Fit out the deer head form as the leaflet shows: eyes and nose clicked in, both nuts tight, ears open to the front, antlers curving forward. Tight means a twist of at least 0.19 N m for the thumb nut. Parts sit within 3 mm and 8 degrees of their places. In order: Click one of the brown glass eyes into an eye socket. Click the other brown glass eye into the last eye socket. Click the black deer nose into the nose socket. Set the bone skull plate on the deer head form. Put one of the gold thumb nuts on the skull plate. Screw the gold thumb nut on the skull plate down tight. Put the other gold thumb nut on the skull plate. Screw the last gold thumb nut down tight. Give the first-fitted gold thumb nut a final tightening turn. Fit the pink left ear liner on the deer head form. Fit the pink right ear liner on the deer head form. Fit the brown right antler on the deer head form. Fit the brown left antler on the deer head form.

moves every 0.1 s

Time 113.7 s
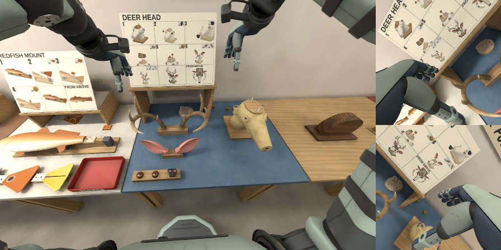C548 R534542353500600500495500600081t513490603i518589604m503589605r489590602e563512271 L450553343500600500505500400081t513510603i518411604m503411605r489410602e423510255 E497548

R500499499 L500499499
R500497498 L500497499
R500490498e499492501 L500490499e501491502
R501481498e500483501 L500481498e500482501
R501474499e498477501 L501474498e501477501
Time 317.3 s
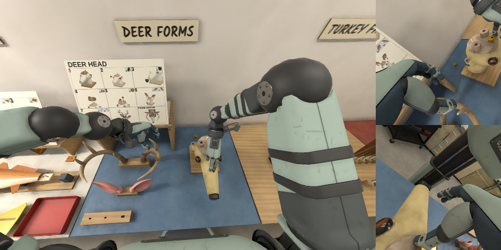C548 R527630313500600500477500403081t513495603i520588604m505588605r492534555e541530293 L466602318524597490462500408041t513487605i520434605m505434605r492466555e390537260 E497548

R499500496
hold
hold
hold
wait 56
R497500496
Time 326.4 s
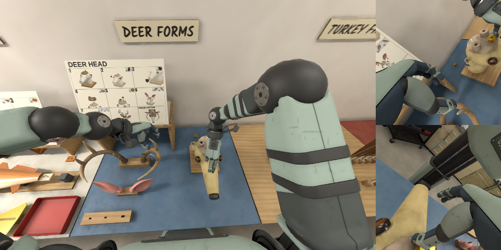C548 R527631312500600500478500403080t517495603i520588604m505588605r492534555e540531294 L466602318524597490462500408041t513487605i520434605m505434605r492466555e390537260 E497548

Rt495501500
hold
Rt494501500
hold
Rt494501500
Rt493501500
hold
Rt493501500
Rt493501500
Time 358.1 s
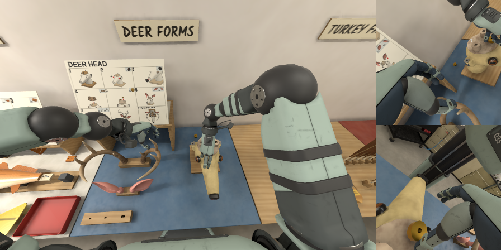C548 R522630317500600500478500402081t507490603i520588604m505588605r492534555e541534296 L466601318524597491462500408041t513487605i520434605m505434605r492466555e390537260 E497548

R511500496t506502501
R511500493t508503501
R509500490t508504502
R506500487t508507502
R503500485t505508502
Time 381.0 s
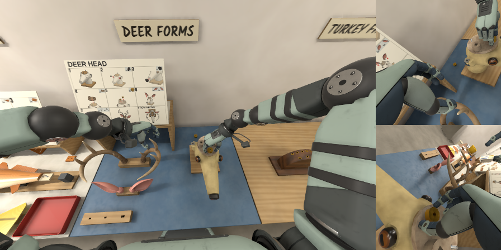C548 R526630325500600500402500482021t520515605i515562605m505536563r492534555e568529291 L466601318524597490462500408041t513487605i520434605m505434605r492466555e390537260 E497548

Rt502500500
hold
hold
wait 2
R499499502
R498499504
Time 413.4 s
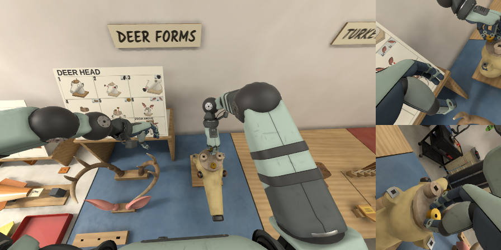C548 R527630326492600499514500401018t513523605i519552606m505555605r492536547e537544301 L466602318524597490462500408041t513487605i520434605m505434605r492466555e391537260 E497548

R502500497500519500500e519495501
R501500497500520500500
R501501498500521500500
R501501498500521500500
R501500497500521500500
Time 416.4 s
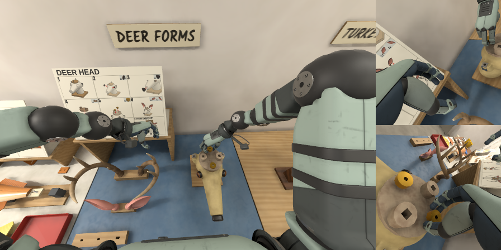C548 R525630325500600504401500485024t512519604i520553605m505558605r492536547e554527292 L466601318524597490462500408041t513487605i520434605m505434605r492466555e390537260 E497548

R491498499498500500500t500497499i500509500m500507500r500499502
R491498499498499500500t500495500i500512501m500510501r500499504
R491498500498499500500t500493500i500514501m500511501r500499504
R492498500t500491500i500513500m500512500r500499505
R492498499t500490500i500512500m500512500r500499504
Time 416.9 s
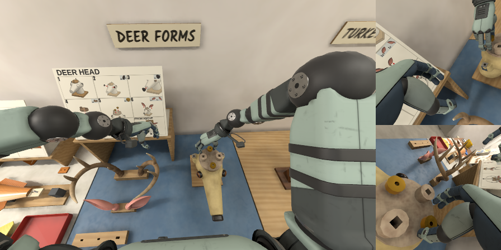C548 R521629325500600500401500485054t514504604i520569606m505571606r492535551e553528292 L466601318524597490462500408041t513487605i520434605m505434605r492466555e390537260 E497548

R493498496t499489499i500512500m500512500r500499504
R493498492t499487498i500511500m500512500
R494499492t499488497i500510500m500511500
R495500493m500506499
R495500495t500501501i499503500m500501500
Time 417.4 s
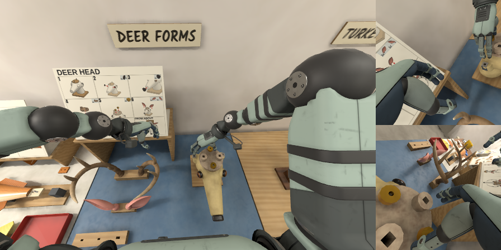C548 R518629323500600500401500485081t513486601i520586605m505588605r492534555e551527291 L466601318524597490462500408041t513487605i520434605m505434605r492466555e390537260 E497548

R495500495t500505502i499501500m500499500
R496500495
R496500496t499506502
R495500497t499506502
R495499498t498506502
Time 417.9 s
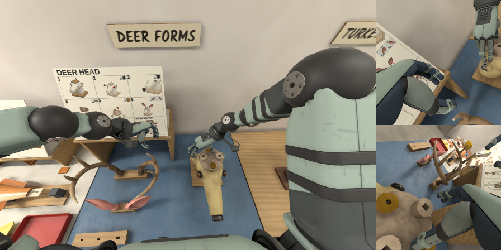C548 R515629321500600500401500485081t514489603i520587605m505588605r492534555e549526291 L466601318524597490462500408041t513487605i520434605m505434605r492466555e390537260 E497548

R494499499
R494500501t497505501
R495500502t496504501
R495500503
R495500504t494504501
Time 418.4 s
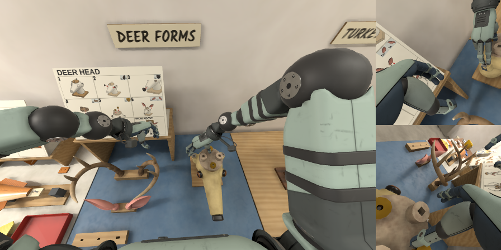C548 R513629322500600500401500485081t517491604i520587605m505588605r492534555e548527291 L466601318524597490462500408041t513487605i520434605m505434605r492466555e390537260 E497548

R496500505t492504501
R497500506t490503500
R498500508t489502500
R500500508t490499499
R502500505t495496499
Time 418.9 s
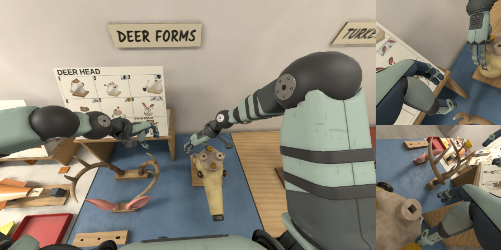C548 R511629325500600500401500485079t508496605i520587605m505588605r492534555e548528292 L466602318524597490462500408041t513487605i520434605m505434605r492466555e391537260 E497548

R503499503t499496499
R504498503t501495499
R504499503t503495499
R505499503t505495499
R506500502t505494499
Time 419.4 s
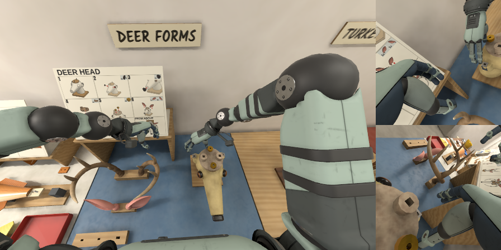C548 R512629327500600500401500485080t508495604i520587605m505588605r492534555e549529293 L466601318524597491462500408041t513487605i520434605m505434605r492466555e390537260 E497548

R507500502t505494499
R508500501t505493498
R509500499t506492498
R509500498
R508500497t506493498
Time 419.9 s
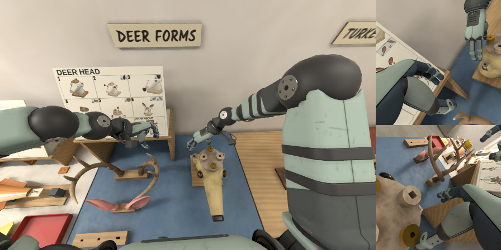C549 R515629328500600500401500484081t510491603i520587605m505588605r492534555e550529293 L466602318524597490462500408041t513487605i520434605m505434605r492466555e391537259 E497548

R507499495t507495499
R506499494t507498499
R505499494t505501500
R504499494t503504501
R503499494t501505502
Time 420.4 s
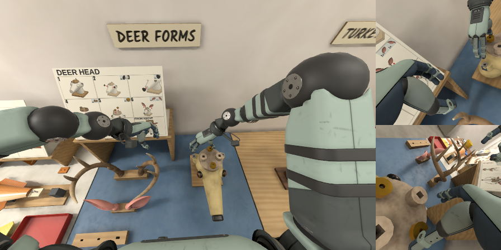C548 R517629326500600500401500485081t516485601i520587605m505588605r492534555e551528293 L466601318524597491462500408041t513487605i520434605m505434605r492466555e390537260 E497548

R503500494t501506503
R502500493t500506503
R501500493t499505502
R500500493t498505502
R499500493t498505501
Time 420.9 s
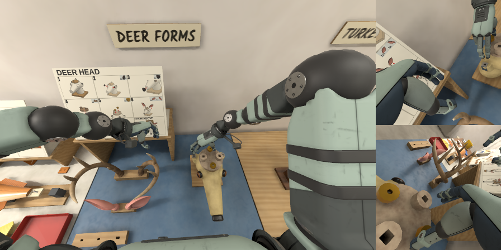C548 R518629323500600500401500485081t515489603i520587605m505588605r492534555e551527292 L466601318524597490462500408041t513487605i520434605m505434605r492466555e390537260 E497548

R497499494t498505501
R496499495
R495499496t497503501
R495500496
R494500497
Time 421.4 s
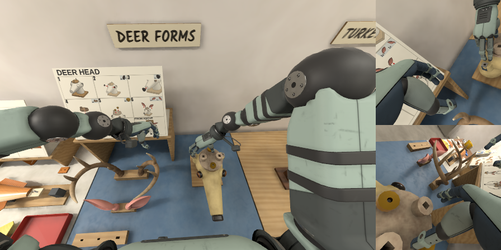C548 R516629321500600500401500485081t514491604i520587605m505588605r492534555e549526291 L466601318524597490462500408041t513487605i520434605m505434605r492466555e390537260 E497548

R494500498t496504501
R494499500
R494499501
R495500502t495503500
R495500502t494502500
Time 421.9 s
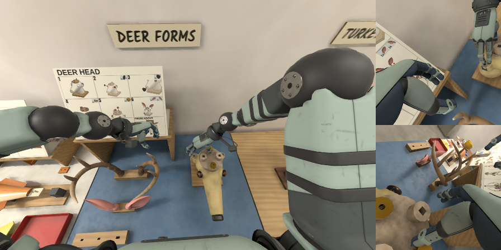C548 R513629321500600500401500485081t516492604i520587605m505588605r492534555e548527291 L466601318524597490462500408041t513487605i520434605m505434605r492466555e390537260 E497548

R495500504
R496500505t492503500
R497500506t490503500
R498501508
R500501509t489500499
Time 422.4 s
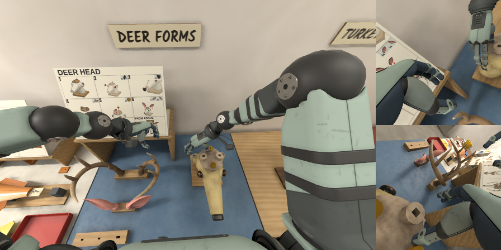C548 R511629323500600500401500485079t514496605i520587605m505588605r492534555e548528292 L466601319524597491462500408041t513487605i520434605m505434605r492466555e391537261 E497548

R502500508
R504500505t495496498
R504500503t500495498
R504499502t504495499
R504499503t506495500
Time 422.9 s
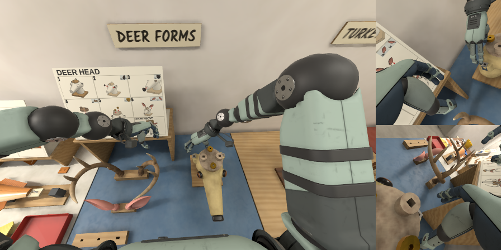C548 R512629326500600500401500485079t507495604i520587605m505588605r492534555e548529293 L466601318524597490462500408041t513487605i520434605m505434605r492466555e390537259 E497548

R506499503t505494499
R507500502t506493498
R508500501
R509500500t506492498
R509499498
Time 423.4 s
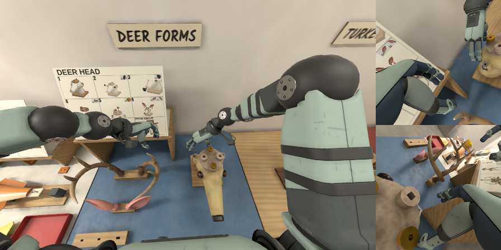C549 R514629328500600500401500484080t510494604i520587605m505588605r492534555e550529293 L466602318524597490462500408041t513487605i520434605m505434605r492466555e391537259 E497548

R509499498t507494498
R510499498t507496499
R510500499t507499500
R507500499t507503501
Rt502503501
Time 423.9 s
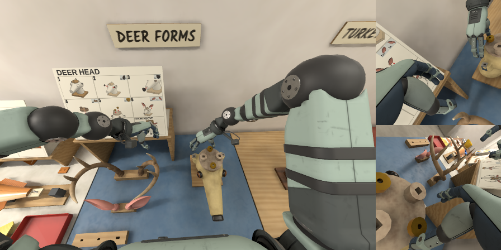C548 R518629328500600500401500485081t517490603i520587605m505588605r492534555e552529294 L466601318524597491462500408041t513487605i520434605m505434605r492466555e390537260 E497548

Rt496502501
Rt496501501
Rt495501501
hold
R501499495t498500500
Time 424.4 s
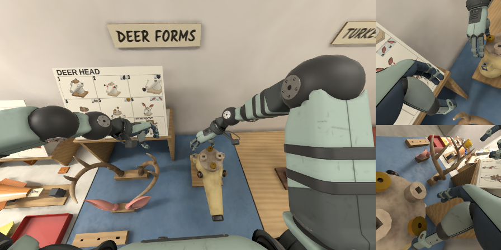C548 R518630328500600500401500485081t513491604i520587605m505588605r492534555e552530294 L466602318524597490462500408041t513487605i520434605m505434605r492466555e390537260 E497548

R501499490
R501499486
R499499486t502501501
R497499488t503503501
R494499489t504505502
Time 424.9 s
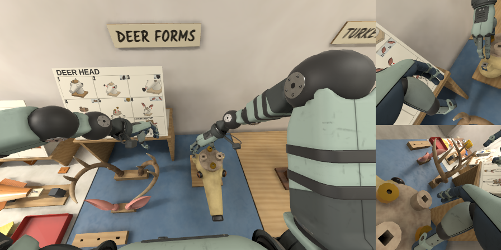C548 R517629323500600500401500485081t512487602i520587605m505588605r492534555e550527291 L466601318524597490462500408041t513487605i520434605m505434605r492466555e390537259 E497548

R492500491t503507503
R491500494
R491500498t499506502
R491499502
R492499504t497502501
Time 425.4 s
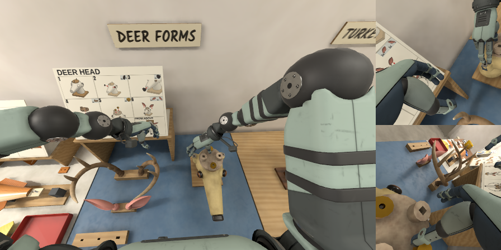C548 R513629321500600500401500485081t517494605i520587605m505588605r492534555e548527291 L466601318524597490462500408041t513487605i520434605m505434605r492466555e390537260 E497548

R494499507t495501500
R496499508t493500500
R499500510t492498499
R503501510t491496499
R507500508t494494498
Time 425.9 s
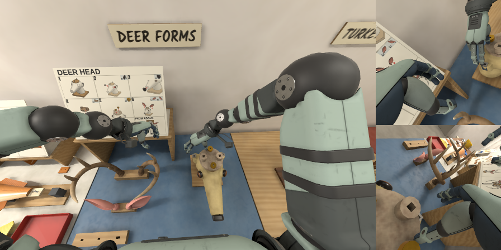C548 R511629325500600500401500485077t513498606i520587605m505588605r492534555e548529293 L466602318524597490462500408041t513487605i520434605m505434605r492466555e391537260 E497548

R510499506t495493498
R512500504t497490497
R513500500t500490497
R512500496t502492498
R510499493t504493498
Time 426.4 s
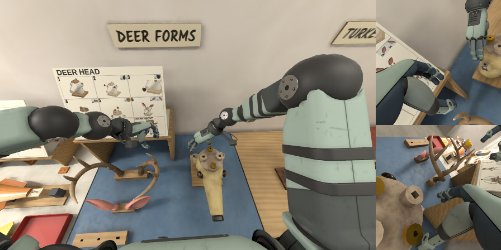C548 R516630327500600500401500485081t506490603i520587605m505588605r492534555e550529293 L466601318524597490462500408041t513487605i520434605m505434605r492466555e390537259 E497548

R507499491t506496499
R504499490t506500501
R502500490t505502502
R499500490t505504502
R496500490t503505502
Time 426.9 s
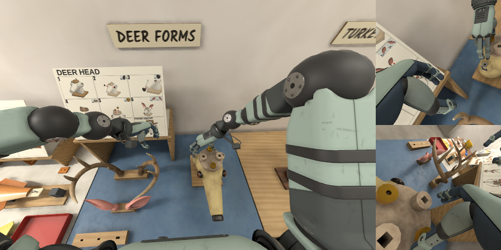C548 R517630323500600500401500485081t513485602i520587605m505588605r492534555e550527292 L466601318524597490462500408041t513487605i520434605m505434605r492466555e390537260 E497548

R494500492t502506502
R492500494t500506502
R491500498t499505502
R491499501t498504501
R492500504t497503501
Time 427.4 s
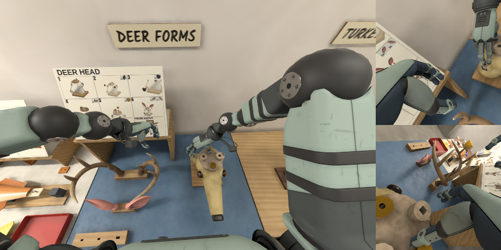C548 R513630321500600500401500485081t517492604i520587605m505588605r492534555e548527291 L466601318524597490462500408041t513487605i520434605m505434605r492466555e390537260 E497548

R495500507t495502500
R497500509t493502500
R500500511t490501500
R504501511t491498499
R508502510t489496498
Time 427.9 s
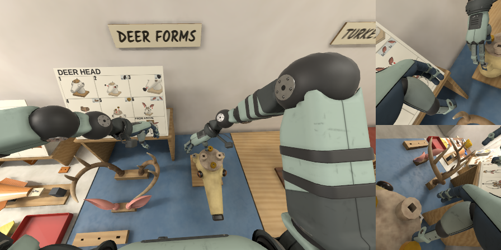C548 R511629325500600500401500485078t517497605i520587605m505588605r492534555e548529293 L466601318524597491462500408041t513487605i520434605m505434605r492466555e391537261 E497548

R510501507t492493498
R512500504t492489497
R512499499t497489497
R511499496t501492498
R509499493t504495499
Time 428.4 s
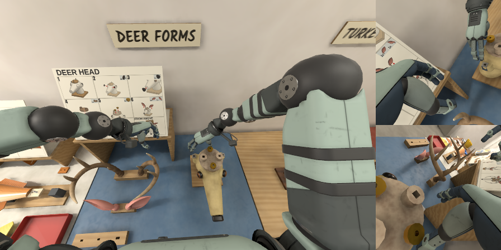C548 R516630327500600500401500485081t505489602i520587605m505588605r492534555e550529293 L466601318524597490462500408041t513487605i520434605m505434605r492466555e390537259 E497548

R507499492t505498500
R505499491t506500501
R503499490t506502501
R499499490t505504502
R496500491t504505502
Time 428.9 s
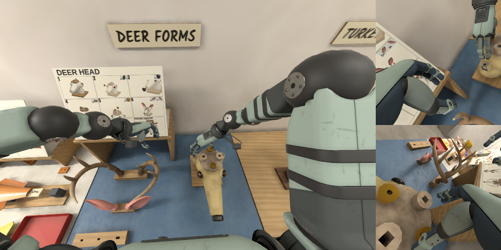C548 R517630323500600500401500485081t512486602i520587605m505588605r492534555e551527291 L466601318524597490462500408041t513487605i520434605m505434605r492466555e390537260 E497548

R493499493t503505502
R491499495t502506502
R490499498t500505502
R490500500t498505502
R492500503t496504501
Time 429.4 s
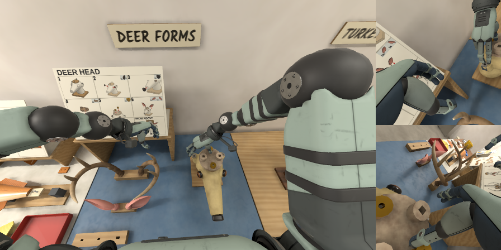C548 R513629321500600500401500485081t518492604i520587605m505588605r492534555e548527291 L466601318524597490462500408041t513487605i520434605m505434605r492466555e390537260 E497548

R494500506t495503501
R497500508t494501500
R500500510t492500499
R503500510t491497499
R507500508t493495498
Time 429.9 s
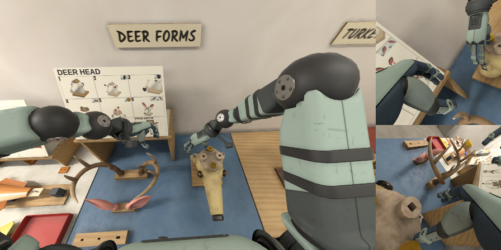C548 R511630326500600500401500485076t513498605i520587605m505588605r492534555e548529293 L466602318524597490462500408041t513487605i520434605m505434605r492466555e391537260 E497548

R510500506t495492498
R513500504t496490497
R513500500t499490497
R512499497t503492497
R509499494t505493498
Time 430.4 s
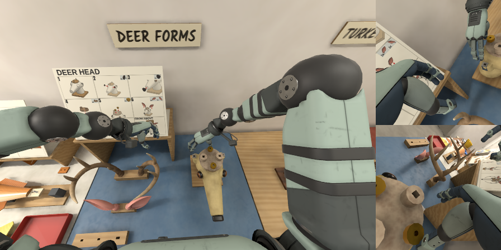C548 R516630327500600500401500485081t506490602i520587605m505588605r492534555e551529293 L466601318524597490462500408041t513487605i520434605m505434605r492466555e390537259 E497548

R507500492t506497499
R504500491t503500500
R502500490t504503501
R499500490t503505502
R496500490t503507503
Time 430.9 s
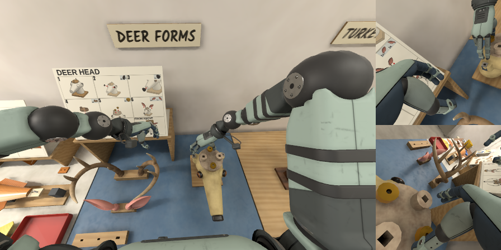C548 R517630323500600500401500485081t513487602i520587605m505588605r492534555e550527292 L466601318524597490462500408041t513487605i520434605m505434605r492466555e390537260 E497548

R493499491t502508503
R491499494t501510503
R490499498t499509502
R490499501t498507501
R492500504t497504500
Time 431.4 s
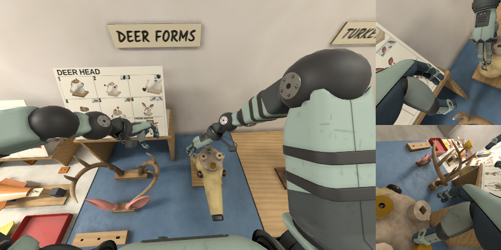C548 R513630322500600500401500485078t516497605i520587605m505588605r492534555e548527291 L466601318524597490462500408041t513487605i520434605m505434605r492466555e390537260 E497548

R494500507t496501500
R497500508t498495499
R500499507t499493499
R503499507t500493499
R506499507t498492498
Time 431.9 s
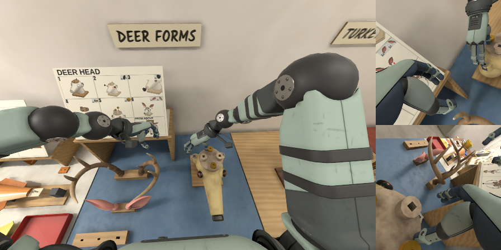C548 R511630325500600500401500485077t516498605i520587605m505588605r492534555e548529293 L466601318524597490462500408041t513487605i520434605m505434605r492466555e391537260 E497548

R510500507t496491497
R513500506t495488496
R516500504t495485496
R518500502t499484495
R515500500t503488496
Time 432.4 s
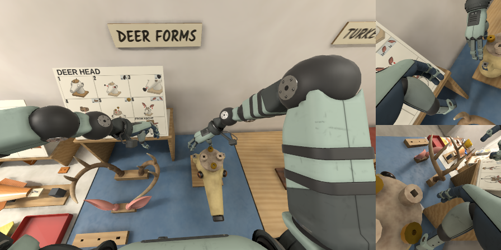C549 R516630328500600500401500485081t509489602i520587605m505588605r492534555e551530293 L466602318524597490462500408041t513487605i520434605m505434605r492466555e391537259 E497548

Rt503498499
Rt502504502
Rt501506503
R500500499
R502500496
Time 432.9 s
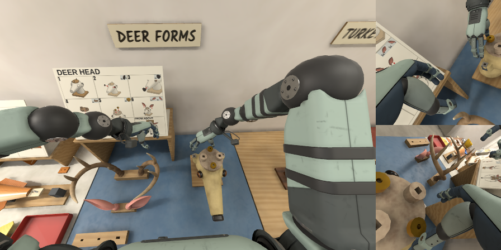C548 R517630328500600500401500485081t512489603i520587605m505588605r492534555e552530294 L466601318524597490462500408041t513487605i520434605m505434605r492466555e390537260 E497548

R504500490
R503499486
R500499485t502502501
R496499487
R494499489
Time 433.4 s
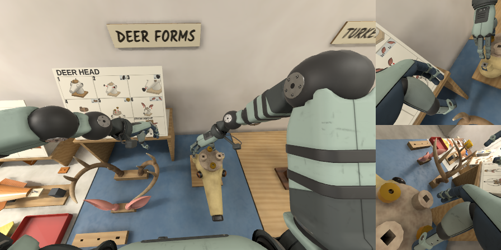C548 R518630323500600500401500485081t512488603i520587605m505588605r492534555e550527292 L466601318524597490462500408041t513487605i520434605m505434605r492466555e390537260 E497548

R492499492t502505502
R491500495
R491500498t499505502
R491500501
R492500504t497502501
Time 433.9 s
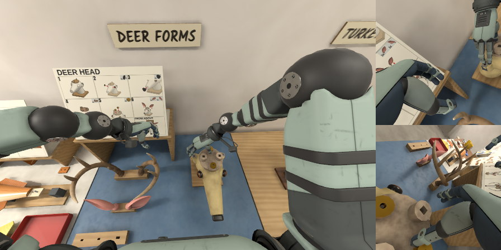C548 R513630321500600500401500485081t516493605i520587605m505588605r492534555e548527291 L466601318524597490462500408041t513487605i520434605m505434605r492466555e390537260 E497548

R494499507t496501500
R496499509t493501500
R499499511t491500500
R503500511t490497499
R507500509t491495498
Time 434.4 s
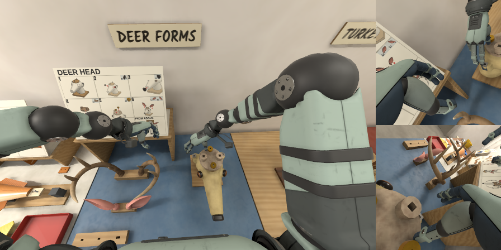C548 R511630326500600500401500485076t514498606i520587605m505588605r492534555e548529293 L466602318524597490462500408041t513487605i520434605m505434605r492466555e391537260 E497548

R510499506t493492497
R512499504t495490497
R513499500t499490497
R512500497t502493498
R509500494t504496499
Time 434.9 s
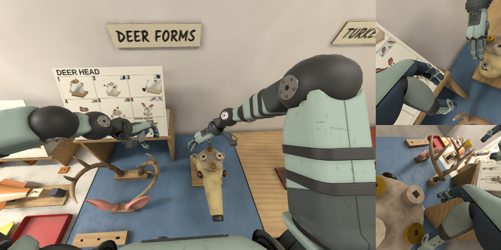C548 R516630327500600500401500485081t507489602i520587605m505588605r492534555e550529293 L466601318524597490462500408041t513487605i520434605m505434605r492466555e390537259 E497548

R506500492t505498500
R504500491t506499500
R503500489t507500501
R500500489t506503502
R497499490t504505502
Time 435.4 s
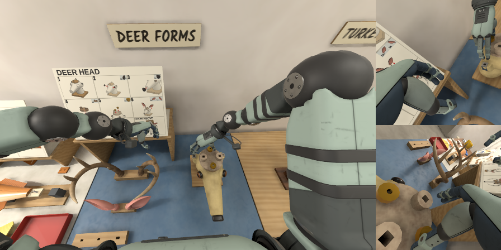C548 R517630323500600500401500485081t513486602i520587605m505588605r492534555e550528292 L466601318524597490462500408041t513487605i520434605m505434605r492466555e390537259 E497548

R494499492t502505502
R491499494t501505502
R490499498t500505502
R490499501t498504501
R492500504
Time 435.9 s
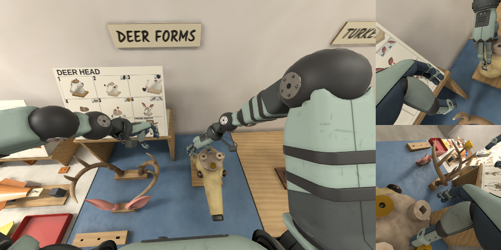C548 R513630321500600500401500485081t518491604i520587605m505588605r492534555e548527291 L466601318524597490462500408041t513487605i520434605m505434605r492466555e390537260 E497548

R495500506t495502501
R498499508t493502500
R500500510t491501500
R502501511t488498499
R506502511t488495498
